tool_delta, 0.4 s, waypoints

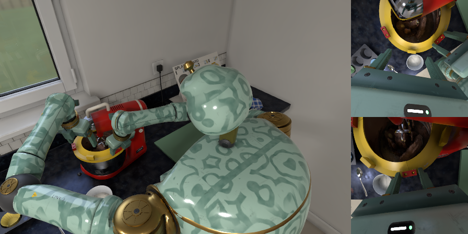R -244 703 689, -31 92 25, 64 0 77, 46. L -363 621 648, 4 98 20, 98 0 -20, 90. Base. Camera 899, 0 61 79, 100 0 0

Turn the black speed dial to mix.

R500505478498505496506 L500500500 B500500500
